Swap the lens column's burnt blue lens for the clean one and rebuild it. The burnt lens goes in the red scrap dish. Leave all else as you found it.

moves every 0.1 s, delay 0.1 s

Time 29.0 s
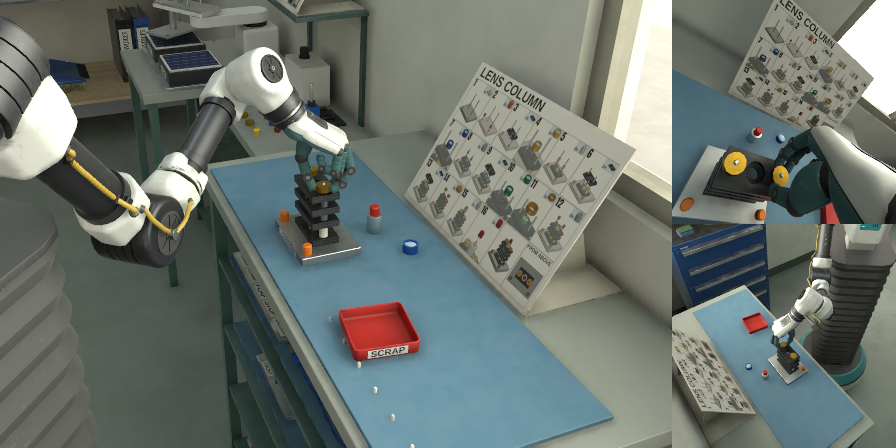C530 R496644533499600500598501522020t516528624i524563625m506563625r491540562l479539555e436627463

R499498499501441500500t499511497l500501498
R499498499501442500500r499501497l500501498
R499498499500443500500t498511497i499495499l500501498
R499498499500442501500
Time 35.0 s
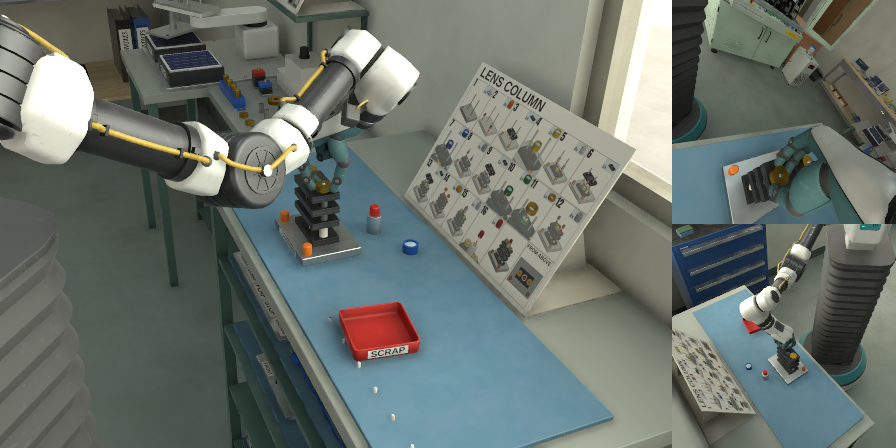C530 R496644533500600500409500542020t516529624i524563625m506563625r490543556l478542551e468604466

R499498499499532500500t500496500i500504500m500504500
R498498499500546500500t499494500i499506500m500507500r500499502l500499501
R498498498500554500500i499506500r500499504l500498504
R498498498500557500500t500498500i500504500r500498508l501498506
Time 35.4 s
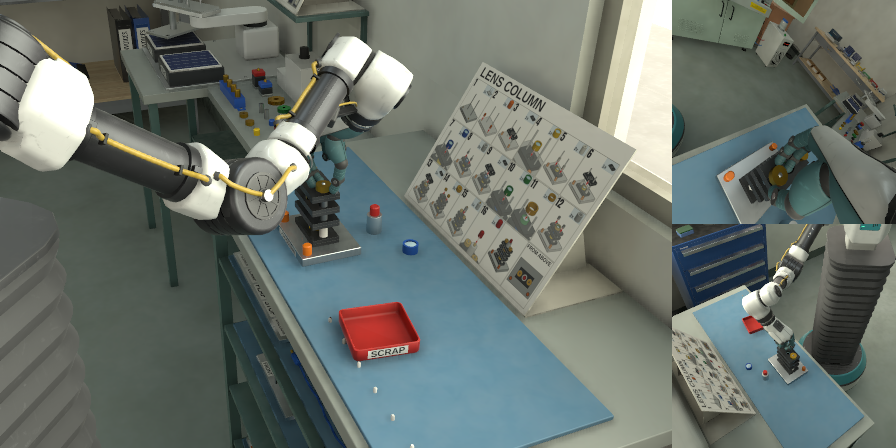C530 R496644533500600499430501572028t516524624i524567625m506567625r490542556l478542551e469612456

R497498500501557500500i500501500r500499506l500499504
R497498501501557500500t500501500l500500502
R498499501500558500500r500500502l500500502
R499499500500559500500r500500502
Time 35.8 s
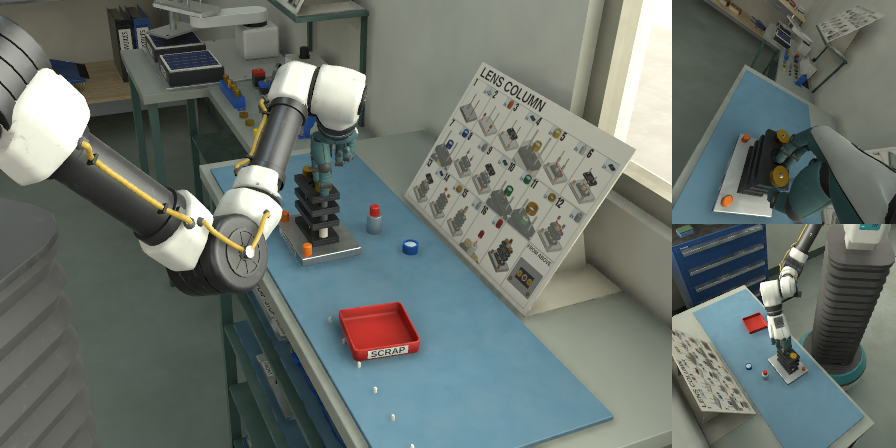C530 R495644533500600500501500600033t515522624i524571625m506571625r490541563l478540556e462624444

R499499500500559499500r500500502
R499499499499558499500l501500501
R498499500498559500500r500500501
R498498500498561500500t500505500i500495500m501495500l501499501
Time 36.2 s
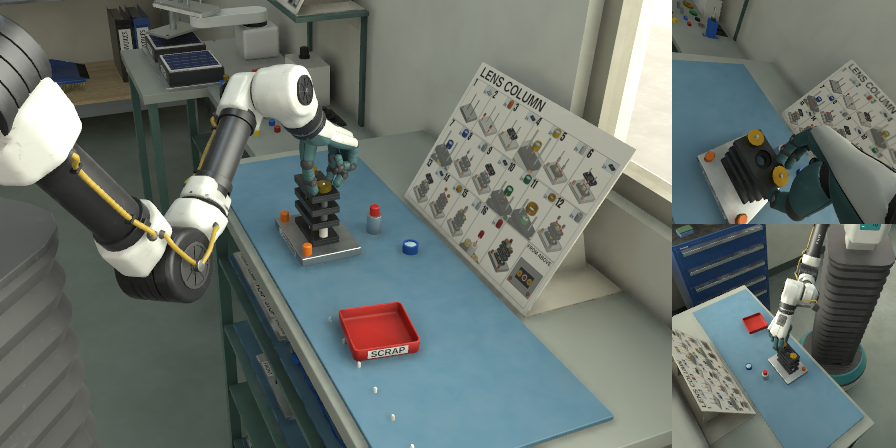C530 R496644533499600501572500569033t515523624i524571625m506571625r490540565l478540558e444630452

R498498500498561499500l500499501
R498498500498560499500i500495500m500495500
R498498500499558500500t500504500i500495500m500495500
R498498500499552500500t500499500i500495500m500495500
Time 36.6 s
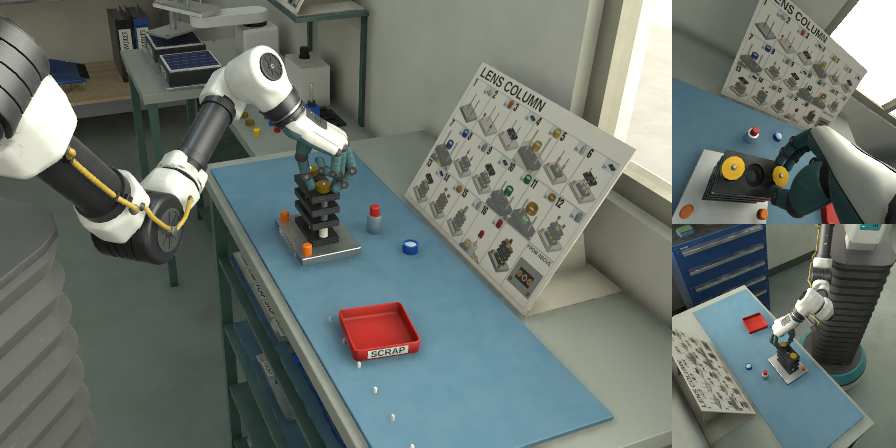C530 R496644533500600501600501494024t515527624i524566625m507566625r490540566l479539559e435624468

R498498499498536500500i500495500m500499500
R498497499499519500500t500503500i500499500m500498499
R497497499499505500500t501509498i499498499m499496498r500500499l500500499
R497497499500493500500t501510498i499497499m500495498r500500497l501500497
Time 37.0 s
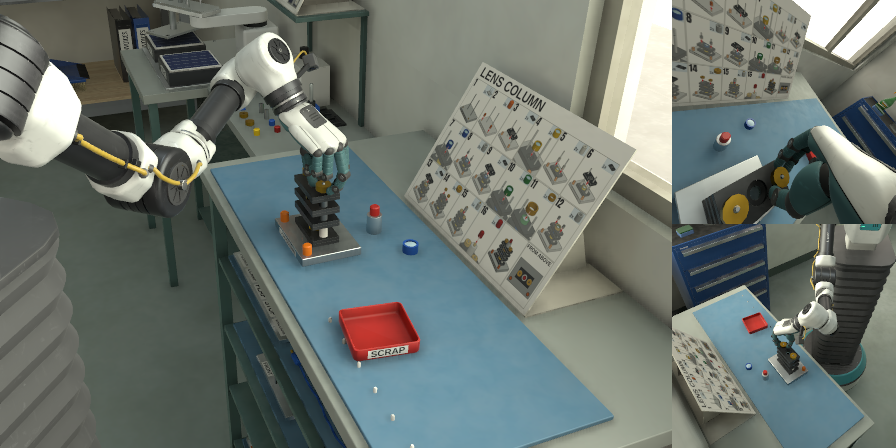C530 R496644533500600500583500444022t515526625i524562626m507565626r490540566l478539559e436614478

R498498499500475500500i499496498
R498498499500459500500i499495498m500494498r500500497l501501497
R498498499500448500500t499506498m500495498r500500497l501501497
R499498499500442500500t499508498
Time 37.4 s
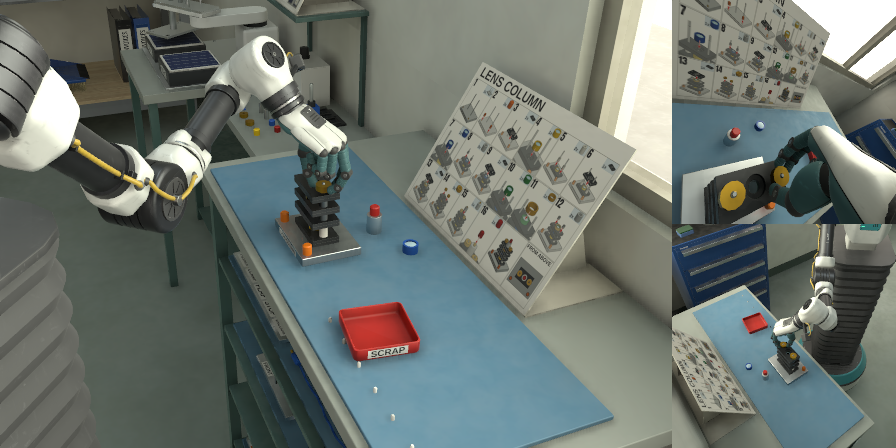C530 R496644533500600500596500471020t516528624i524563625m507564626r490540563l479539556e435620473

R499498499500439500500t499509498i499494499m500494498r500500497l500500498
R499497499501439500500t499510498r500500497l500500498
R499497499501440500500i499494498l500500498
R499498499501441500500t498510497r500501498l500501498
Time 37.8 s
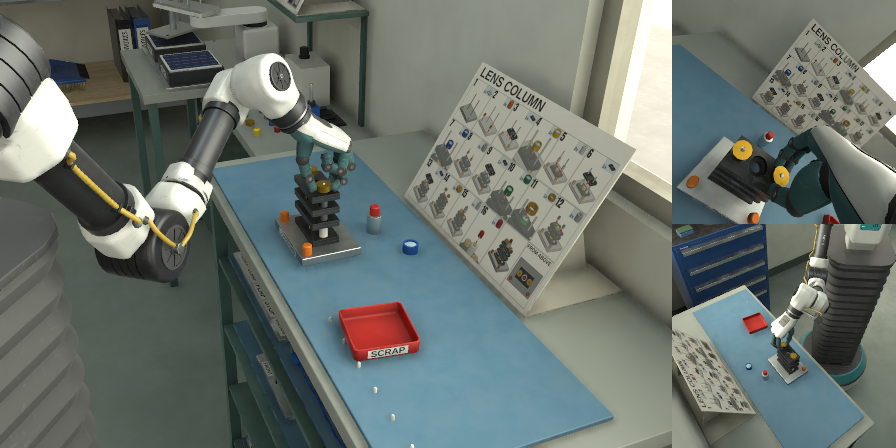C530 R495644533499600499587501548020t516528624i523563626m507563625r490540559l479540553e439629458

R499498499501441500500
R499498499501441500500
R499497499500441500500r499501499l500501499
R499497499500442501500
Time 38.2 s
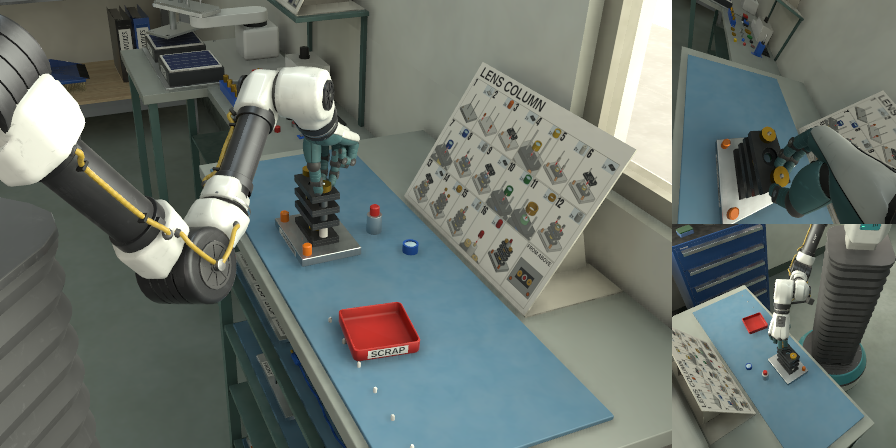C530 R495644533500600499526500597020t516528624i523562625m507563625r491541558l479541552e456627445

R499497499500442501500
R500497499501442501500r500501499
R500497500501443501500
R500497500500448501500
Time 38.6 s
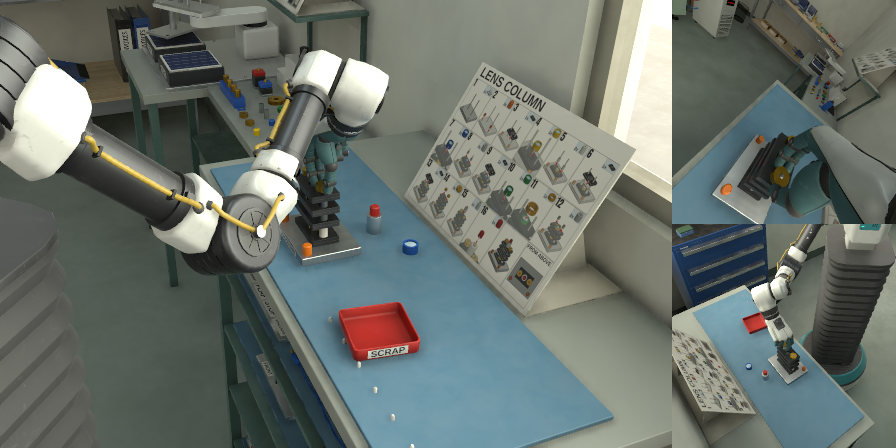C530 R495644533501600499449501586020t516528624i523562625m507563625r490542557l478542551e468616450

R499497500500454501500
R499497500500471501500
Rt497510498
hold
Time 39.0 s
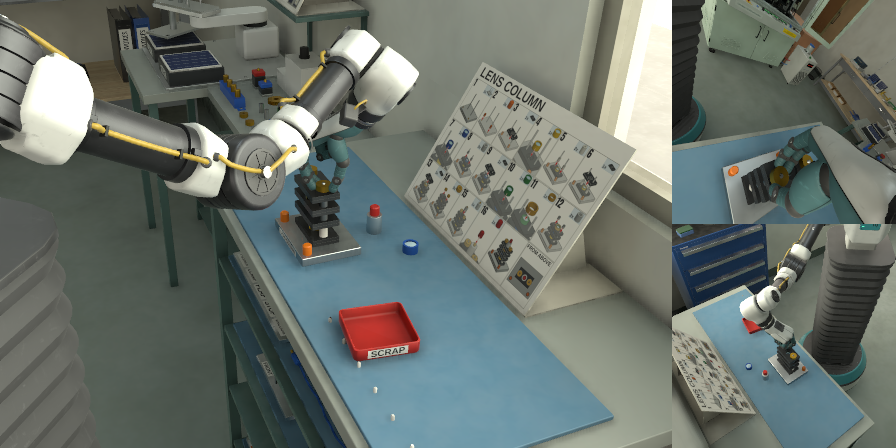C530 R495644533500600500409500542020t516528624i524563625m507563625r490542556l478542551e468604466

hold
Rt497510497i500495499
R499497500500504500500t499505499i500498500m500498499
R499497500500510500500t501500500i500501500m500501500
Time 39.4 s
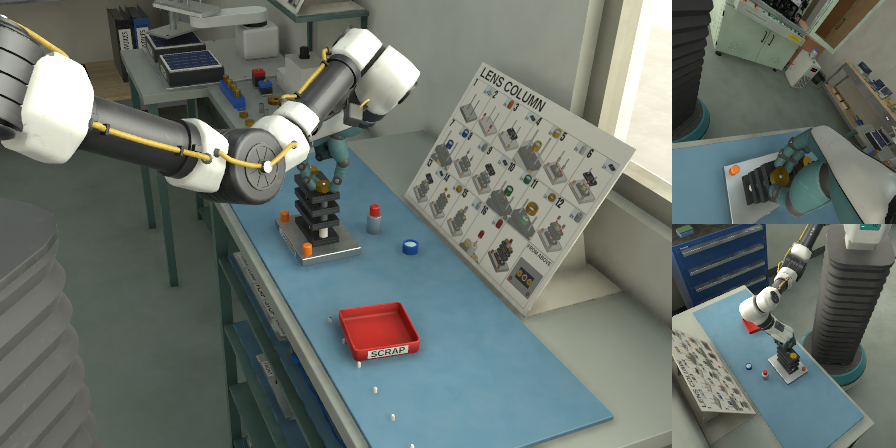C530 R495644533500600500409500540020t515528624i524563625m507563626r490542556l478542551e468603467

R499498500499525500500t500498500i499503500m500502500
R499498500500541500500t500496500i499504500m500504500
R499498498500551500500t500494500i500506500m500507500r500499502l500499502
R498498498500556500500t500496500i500505500r500499504l500499503
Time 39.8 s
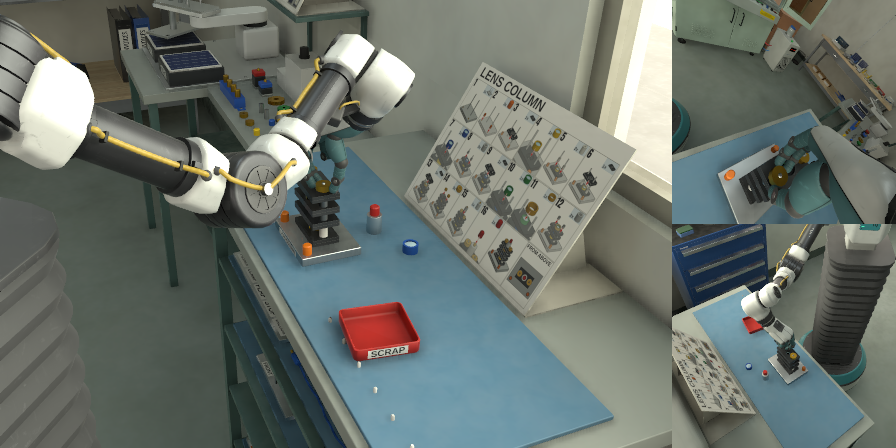C530 R496644533500600500426501567025t516526625i523566625m507565626r490542556l478542551e469610458

R498498499500558500500t500498500l501498506
R497498500501558500500r500499506l500500504
R498498501501557500500t499501500l500500502
R498499500500558500500r500499505l500500502
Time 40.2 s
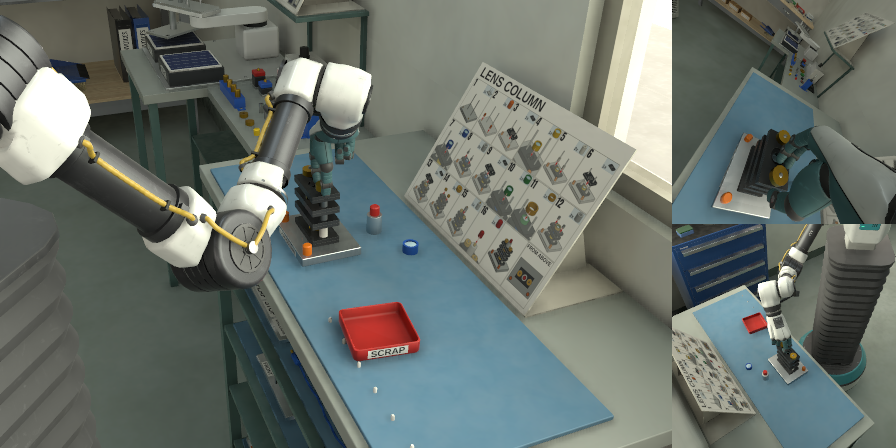C530 R496643533500600500494500600034t516522625i523571625m507571626r490541561l479540556e463623444

R499499500500558500500r500500502
R499499500499558499500r500500502
R499499500499559499500l500500502
R498499500498560499500t500502500i500499500m500498500l501499502
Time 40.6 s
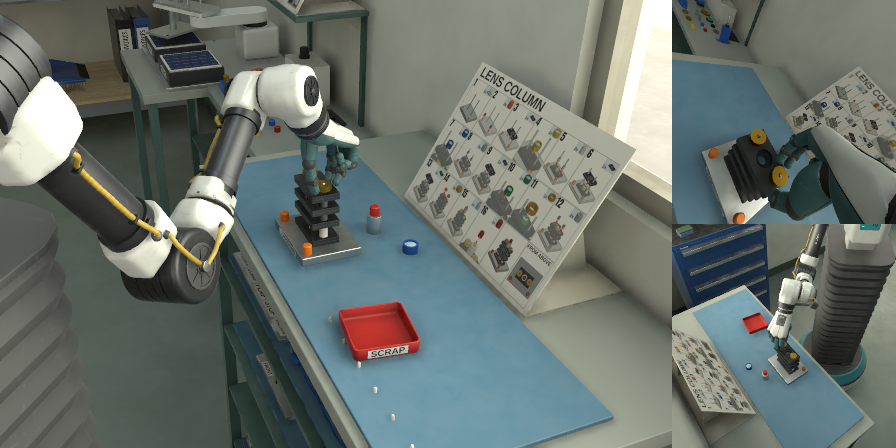C530 R496643533499600501567500575033t515523625i523571625m507571626r490540565l478540558e446630451

R498499500498561500500t500506500i500495500m500494500
R498499500498562500500
R498499500499559499500t500505500i500495500m500494500
R498498500499554499500t501500500i500495500m500494500
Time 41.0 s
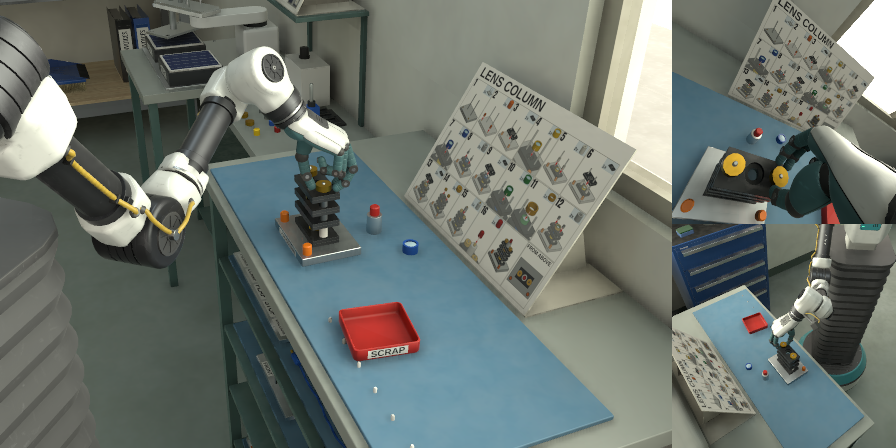C530 R496644533499600501600501501025t515527625i523567625m507567626r490540566l479539560e435624467

R498497499498542500500t501500500i500495500m500497500
R498497499498527500500i500495500m499499499
R498498498499511500500t501504499i500499499m499496498
R497498498500498500500t501509498i500498499m499494498r500500498l500500499
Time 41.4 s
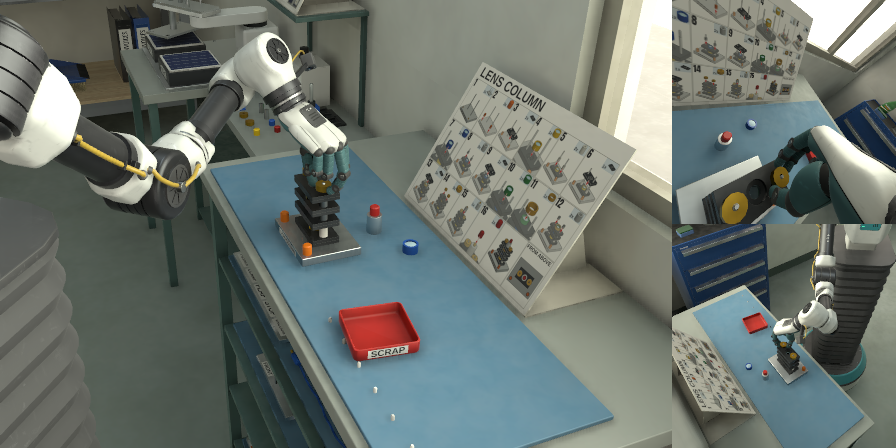C530 R496644533500600500584500445023t515526625i524562626m507565626r490540566l479539560e436614478

R497498499500482501500t501511498i499498499r500500497l500500497
R498498499500465501500t500510498i499496499m500494498l501500497
R499498499500452500500t500510497i499495498r500500497
R499498499500444499500t499508498r500500497l501501497
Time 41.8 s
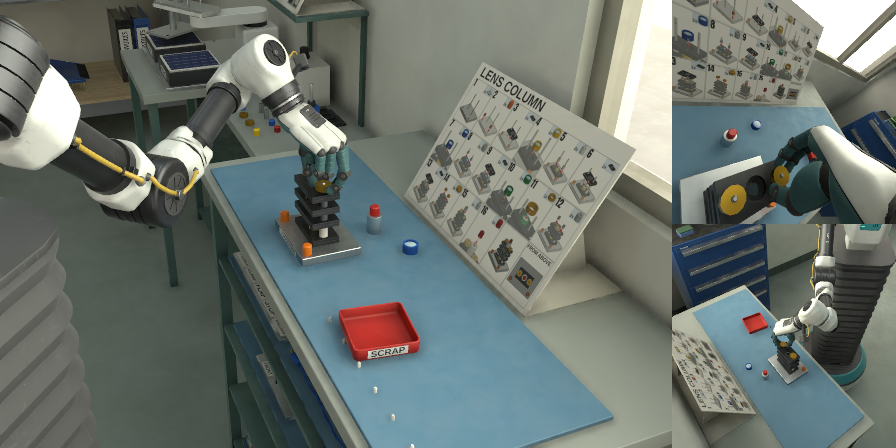C530 R496644533499600500593501464020t516529625i524563626m506564626r490540564l479539557e435618474

R499498499500440499500t498509498m500494498
R499498499500438500500t498511497i499494499m500494498r500500497l500500498
R499498499501439500500r500500497l500500498
R499498499501441500500t498512497l500500498
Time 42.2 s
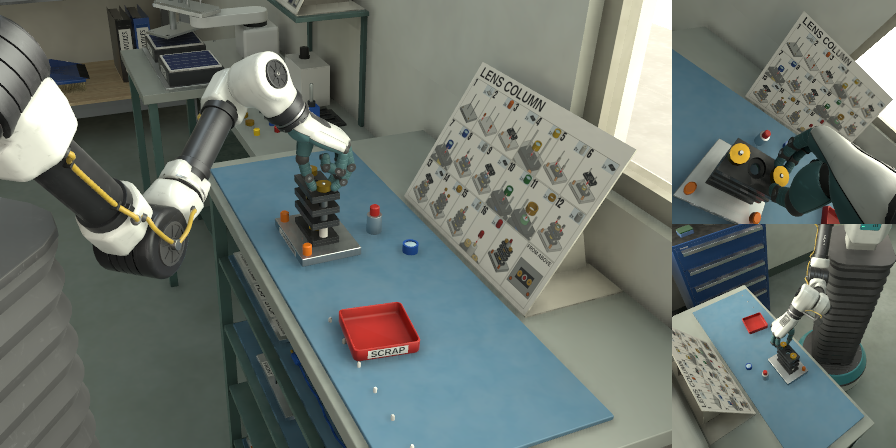C530 R496644533500600499591501542020t516528625i524563625m506563626r490540561l479540554e438628459

R499498499501442500500r500501498l500501498
R499498499500441500500
R499498499500441501500
R499498499500441501500t498511497r499501499l500501499
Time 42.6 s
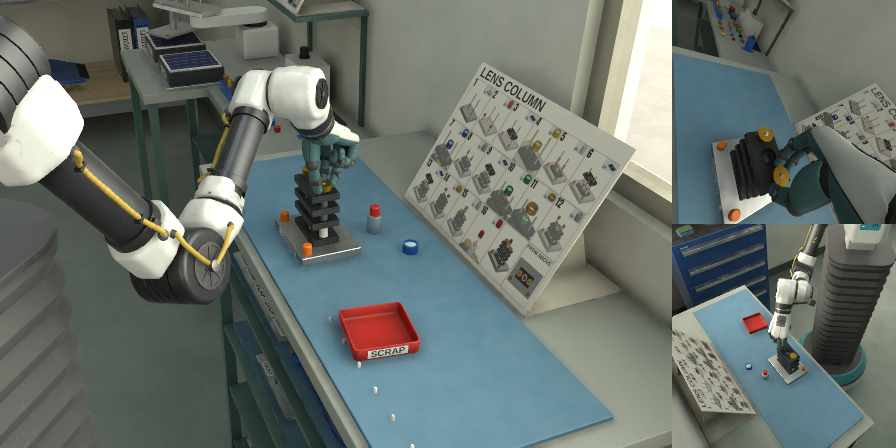C530 R495644533501600499534500594019t516528624i524563626m506563626r491541558l479540552e454628446

R500498499500442501500
R500498500500443501500
R500498500500444501500t497511497i499494498r500501499
R500498500500445501500
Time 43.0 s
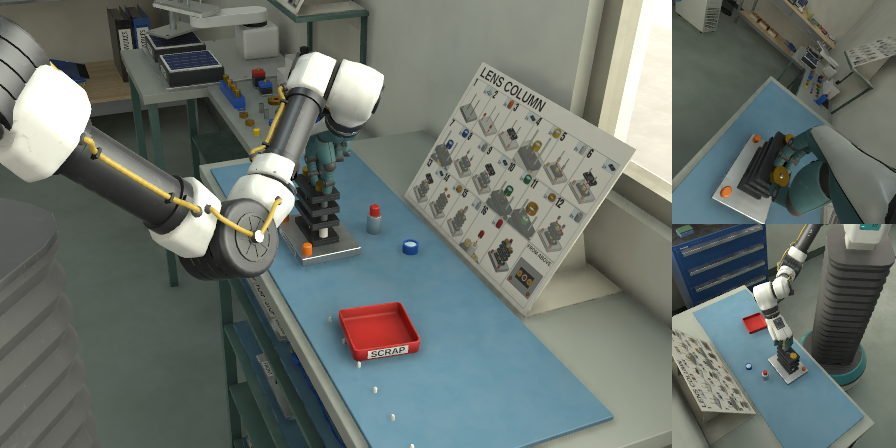C530 R495644533501600499456501590019t516529624i524563626m506563626r490541557l478541551e467617449

R500498500500451501500
R499497500500467501500
R499497500500484501500t498507498i499496499m500496499
R499497499500497500500t500502500i500499500m500499500
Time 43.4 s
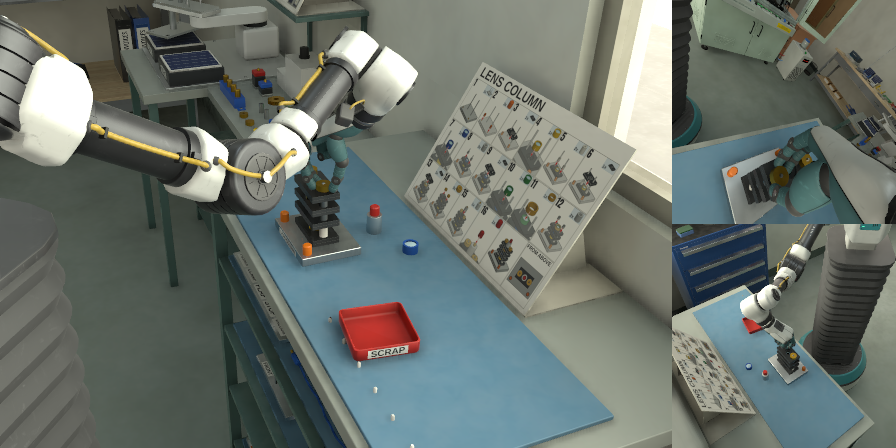C530 R495644533500600500411500546019t515529624i524563625m506563626r490542556l478541551e468605465

R499498499500510500500t500499500i500502500m500502500
R499498499499528500500t500497500i500503500m500504500
R499498499500544500500t500494500i500507500m500508500r500500501l500500501
R499498499500553500500t500493500i499507500m500507500r500500503l500500503
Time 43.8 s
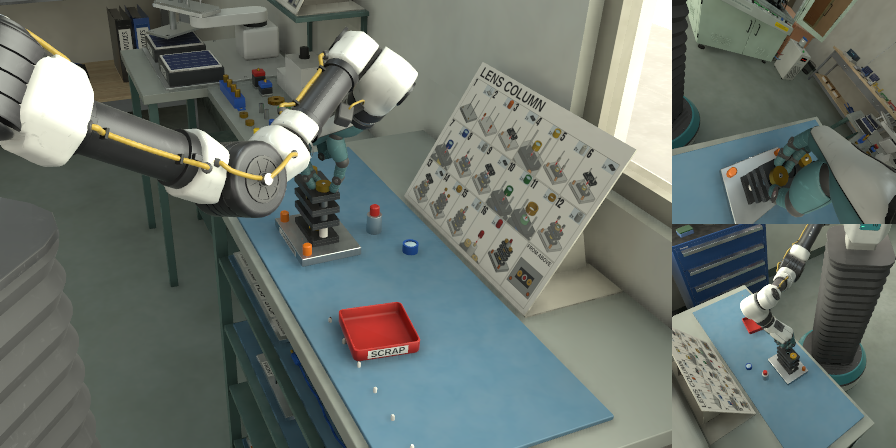C530 R496644533500600500417500556024t515526625i524565626m506565626r490542556l478541551e469608461

R498498499500556500500t500497500r500499503l500499503
R497498499501557500500i500501500m500501499r500498507l501498505
R497498500501558500500r500499505l500499503
R498499500501558500500t500501500r500499504l500500503
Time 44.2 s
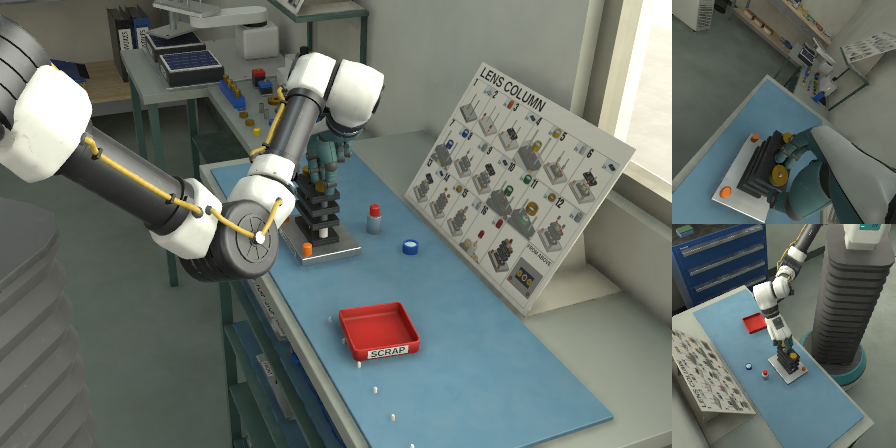C530 R496643533500600499478501598035t515522625i524572626m506572626r490541560l478540555e466620445

R498499501500557500500r500500502l500500502
R499499500499557500500r500500502
R499499500499558500500l500500501
R499499500499559499500l500500501
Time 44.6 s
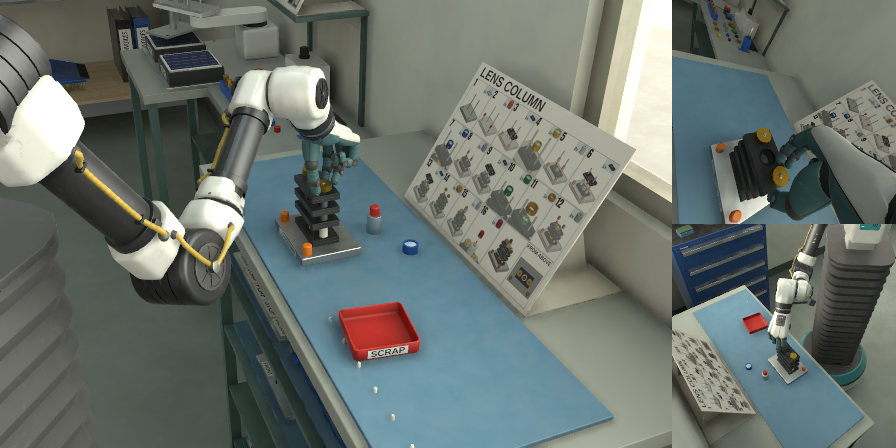C530 R495643533499600501554500584034t515522625i524571626m506572625r490540565l478540558e450629448

R498499500498561499500
R498499500498561499500
R498498500498561500500t500504500i500495500m500497500l501499501
R498498500499558500500t500506500i500494500m500495500
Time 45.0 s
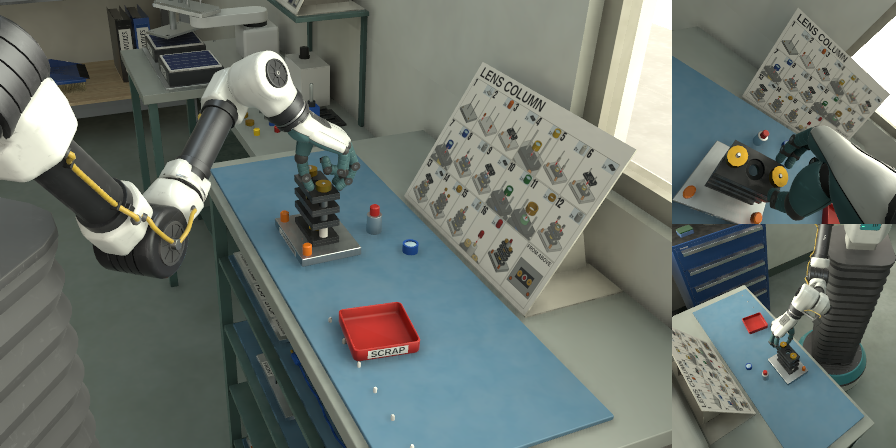C530 R496643533499600501596500528034t515522625i524571626m506572625r490540566l478540559e436627463

R498498500499553500500i500494500
R498498499498539499500t500505500i500494500m500495500
R498497498498523499500t500502500i500494500m500495500
R498497498499510500500t500500499m500495500
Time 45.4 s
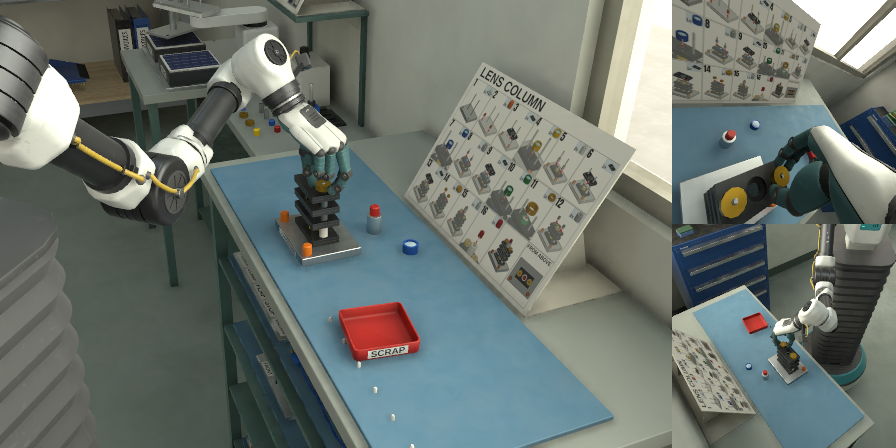C530 R496644533500600501586500450023t515527625i524564626m506566625r490540566l479539560e436615477

Rt500503499i499497499m500499500
R498498499t501508498i498496498m500499499r500500499l500500499
R498498499500500500500t501513497i498494498m500497498r500500497l500500497
Rt501515497i499493498m500496498l501500497
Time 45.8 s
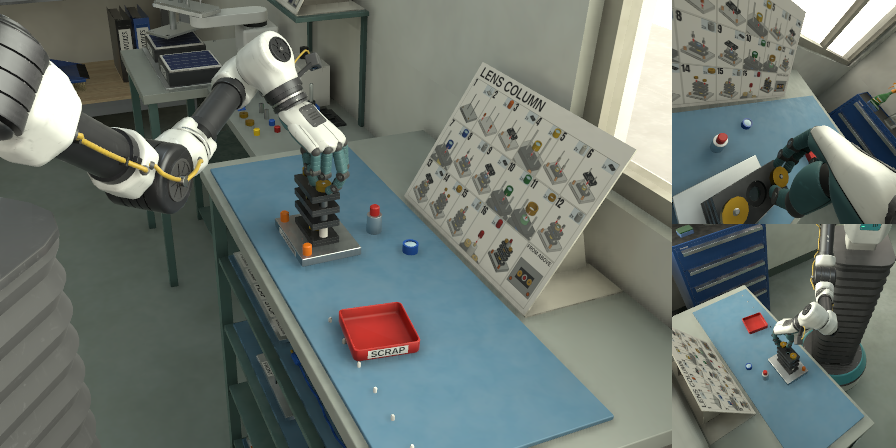C530 R496643533500600500582500442021t515527625i524562626m506564626r490540566l479539560e437613479

R498498499500491500500t501513497r500500497
R498498499500470500500m500495498r500500497l501501497
R499498499500451500500t501508498i498494498m500497499
R499498499501441500500t501509498i498493498r500500497l500500498
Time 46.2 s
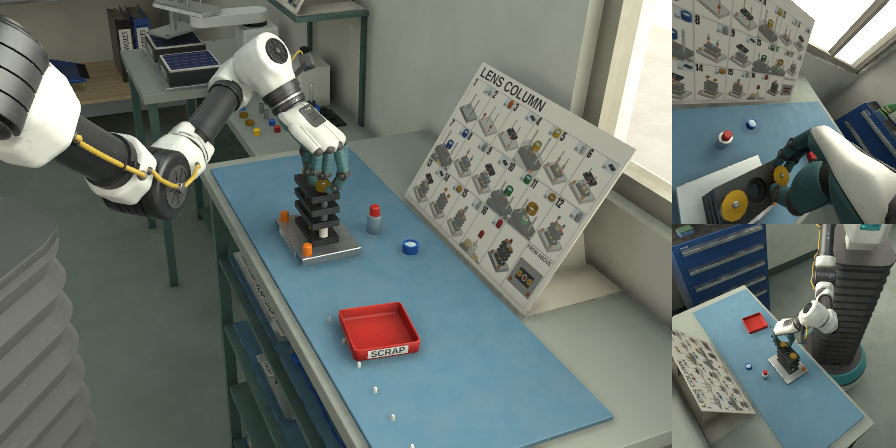C530 R495643533500600500590500456019t515529624i525562626m506564625r490540562l479539556e435617476

R499498499500439500500t500510498m500496499r500500497l500500498
R499498499500439500500t500512497i499492498l500500498
R499498500500440500500m500496498r500501498l500501498
R499498500501441500500
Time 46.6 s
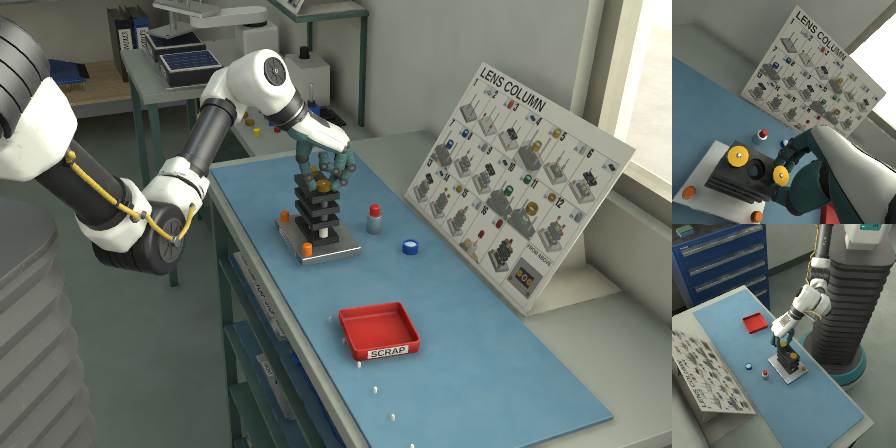C530 R495643533500600499593501536020t516529625i524563626m506564625r490540559l479540553e437628460

R499498500501441500500r500501498l500501499
R499498499501441500500r499501499l500501499
R499498499501441501500
R499498500500441501500
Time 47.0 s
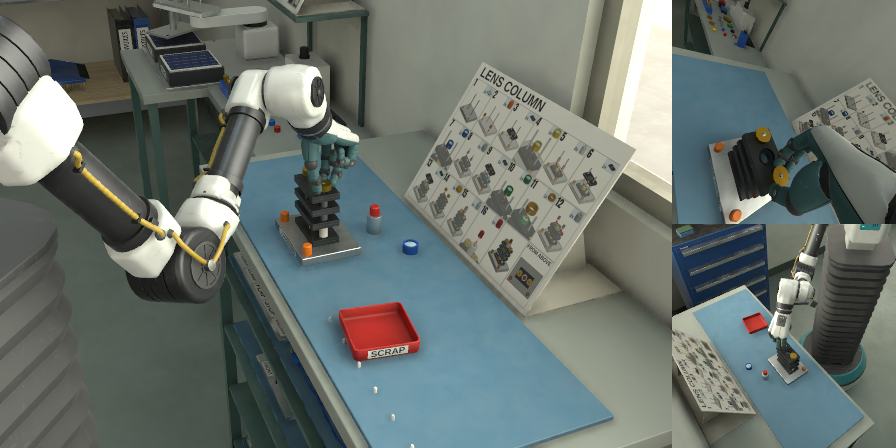C530 R495643533501600499548500588019t516529625i525562626m506564625r490541557l479541552e453628447

R499498500500442501500t499512497r500502499l500501499
R499498500500443501500
R499498500500443502500
R499498500500445502500
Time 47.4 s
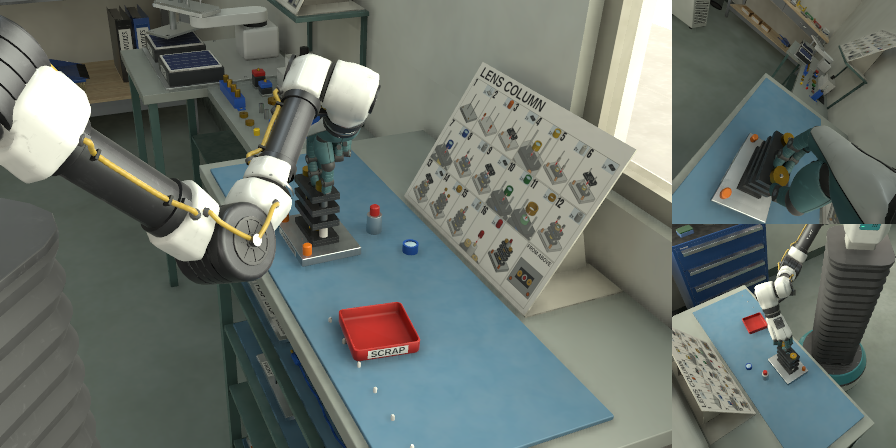C530 R495643533501600499470501595019t516529625i525562626m506564625r490542556l478542551e467618448

R499498500500448501500
R499497500500462501500
R499497500500478501500t499510497i498493498m500497499
R499498499500494501500t500504499i499497499m500499500
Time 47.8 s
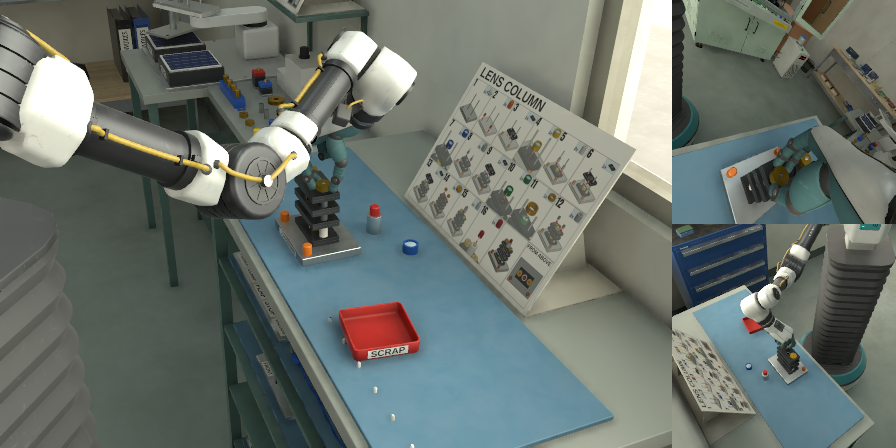C530 R496643533501600500415501552019t516529625i525562626m506564625r490543556l478542550e468606464

R499498499500506500500t500499500i500501500m500501500
R499498499499523500500t500497500i500503500m500503500
R499498500499539500500t500495500i500505500m500505500
R498498499500551500500t499493500i499509499m500507500r500500503l500499501
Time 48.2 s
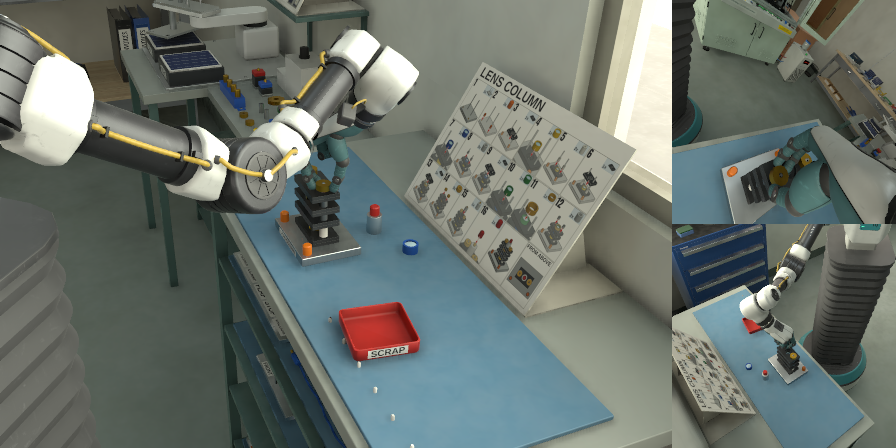C530 R496643533500600500415500553023t516527625i525565626m506565625r490543556l478542550e469607463

R497498499501556500500t499496500i499507499m500504500r500497506l501498505
R497498499501557500500i499503499r500498504l500498504
R498498500500558500500t500501500r500498506l501498506
R498498500500558500500i500499500r500499505
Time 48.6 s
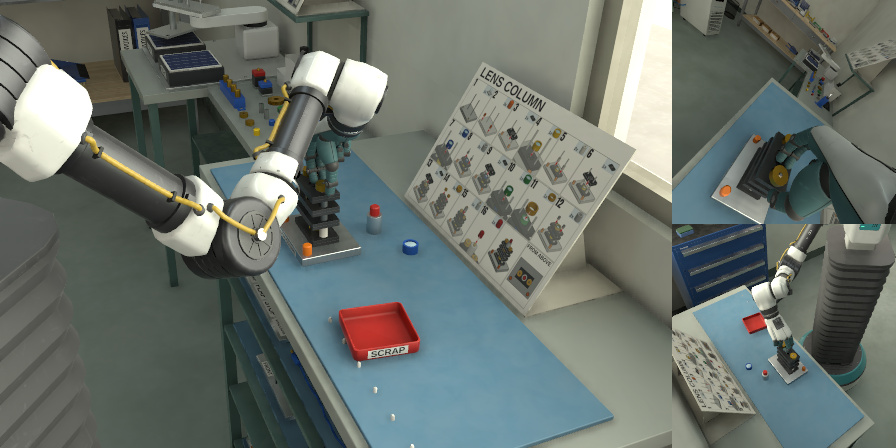C530 R496643533500600500472500596035t515522625i524572625m507571625r490541561l478540554e466620446

R498499500500558500500l501500504
R498499500500558500500i500499500l500500502
R499499500499558499500
R499499500499559499500l500500501
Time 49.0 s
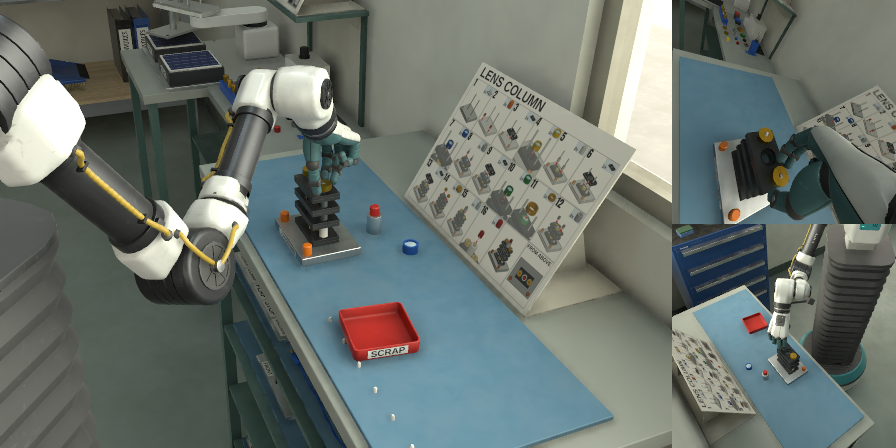C530 R495643533499600501549500587034t515522625i524571625m507571625r490540566l479539559e451629447

R498499500499560499500
R498499500499561500500t500506499i500496500m500496500
R498499500498561500500
R498498500498559500500t500505500i500496500m500496500
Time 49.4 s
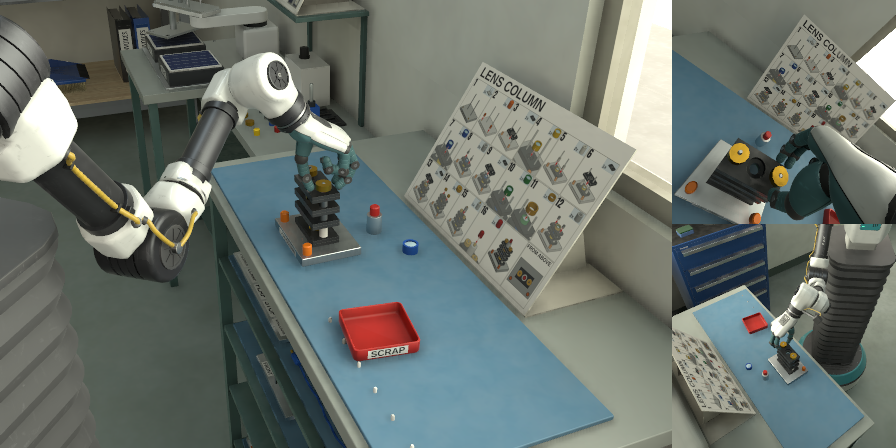C530 R496643533499600502597500524032t515523625i524570625m506570625r490540566l479539560e436627462

R498498500498555500500t500499500i500496500m500496500
R498497500498544499500t500498500i500496500m500496500
R499497499499528499500i500496500m500496500
Ri500496500m500501500
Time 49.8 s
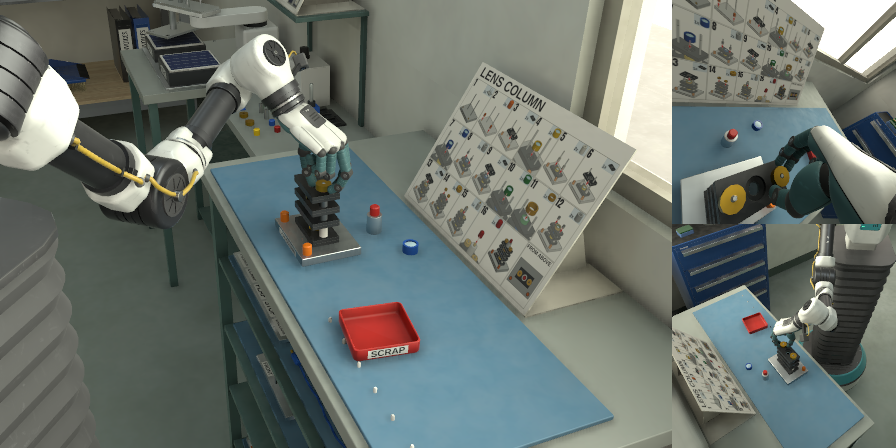C530 R496643533500600501588500452024t515526624i524565625m507565625r490540566l479539560e436616477

R498498498500499501500i500495500m500501500
R497498499499484501500t501504499i500499499m500498499
R497498499500467500500t501508499i499498499m500495499r500501498l500500498
R498499500500452500500t501512498i499496498m499494498r500500497l501500497
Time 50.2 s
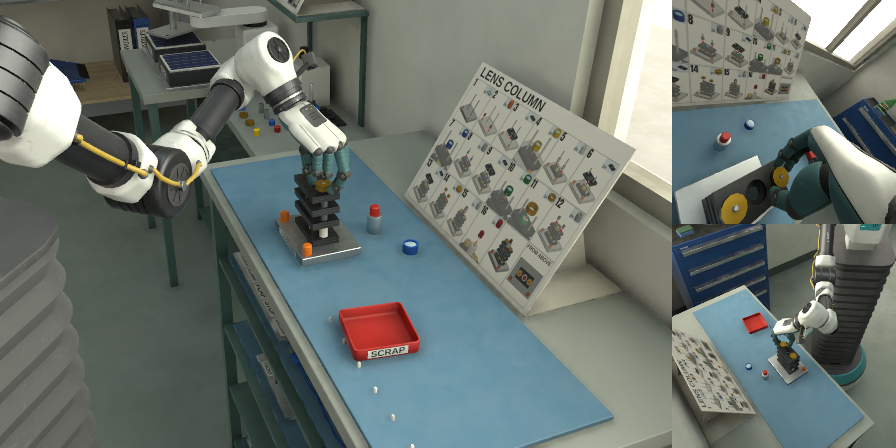C530 R496643533500600500587500450023t515525624i524562626m507565625r490540566l479539560e436615477

R498498499500444500500t500509498i499494498
R499498499500441500500t500509498i499493498m500494498r500500497l501501497
R499498499500440500500r500500497
R499498499501440500500t499509498l500500498
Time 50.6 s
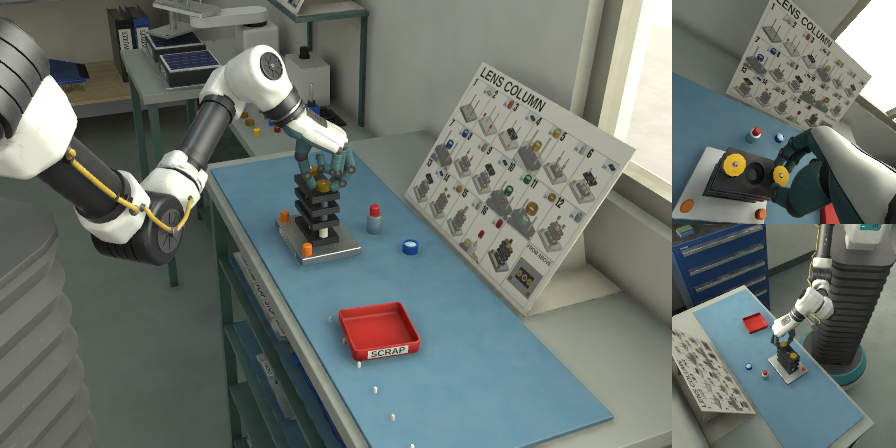C530 R495643533499600500598501519020t516529624i524563625m506564625r490540562l479539556e436626464

R499498499501441500500r500500497l500500498
R499498499501441500500
R498498500500441500500r500501497l500501498
R498498499500442500500
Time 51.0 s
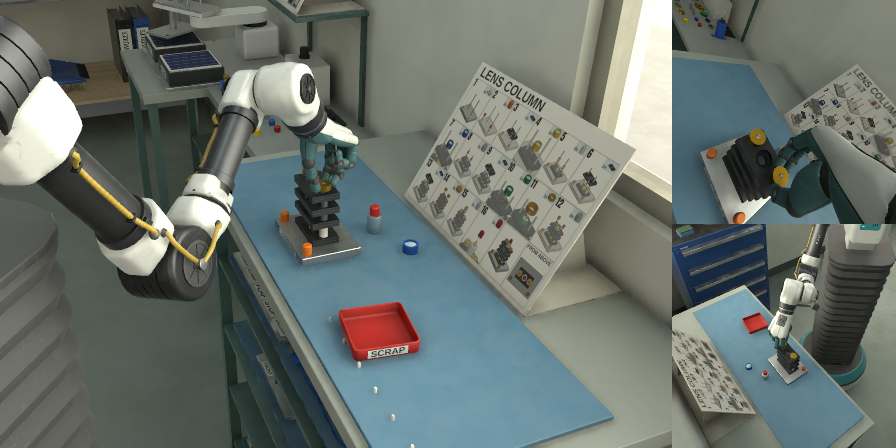C530 R496643533500600500553500585020t516528624i524563625m506563625r490540559l479540554e449629449

R499498499500442501500
R499498499500443502500r499501499l500501498
R499498499500443502500
R500498499500443501500
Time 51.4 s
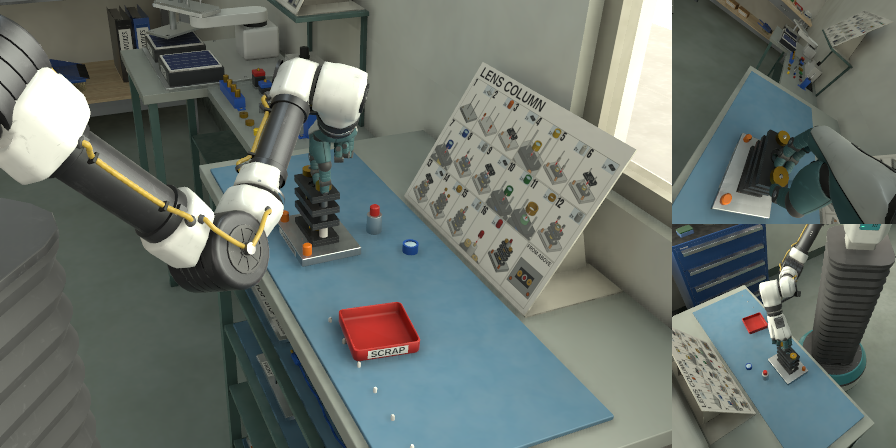C530 R495643533501600499477501597020t515528624i524562625m506563625r490541557l478541552e465620446

R500498499500445501500i499495499r500501499
R500498500500449501500
R499498499500462501500
R499498499500480500500
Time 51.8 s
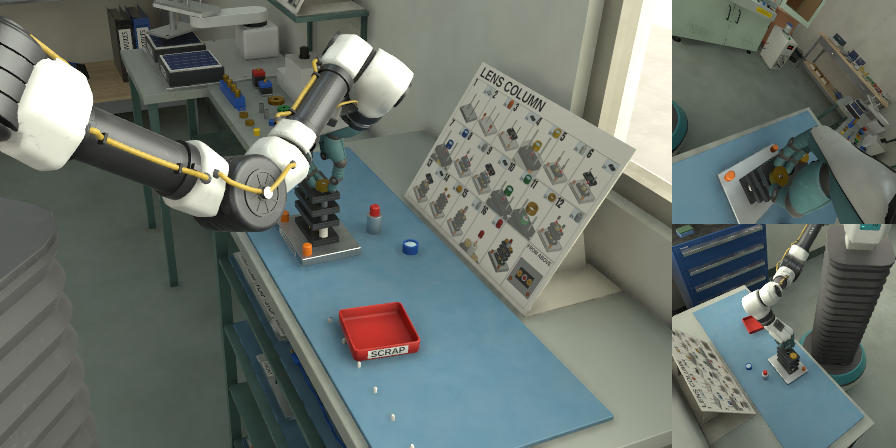C530 R496643533500600500417500556020t516528624i524563625m507563625r490542556l478542551e469607462

R499498499
Rt497510497i499494498r500501500
hold
R499498499499501500500t498507498i499496499m500497499
